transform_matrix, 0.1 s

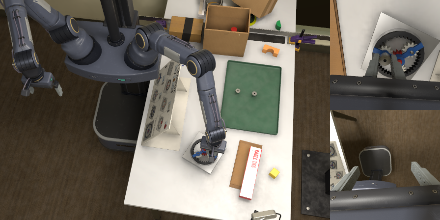R 409 -176 439, 0 0 -100, 0 -100 0, 110. L 455 526 69, 0 0 -100, -14 -99 0, 23. Base. Camera 1100 454 1792, -44 -9 -90, -13 99 -4
right matrix: 1.000 0.000 -0.002 0.409 0.000 -1.000 -0.001 -0.176 -0.002 0.001 -1.000 0.439; gripper: 0.110
left matrix: 0.991 -0.136 0.001 0.455 -0.136 -0.991 -0.003 0.526 0.001 0.003 -1.000 0.069; gripper: 0.023
base: 0.000 0.000 0.000

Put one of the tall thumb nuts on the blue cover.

right matrix: 1.000 0.000 -0.001 0.409 0.000 -1.000 0.000 -0.176 -0.001 0.000 -1.000 0.439
left matrix: 0.816 -0.578 -0.002 0.455 -0.578 -0.816 -0.004 0.527 0.001 0.004 -1.000 0.069; gripper: 0.000
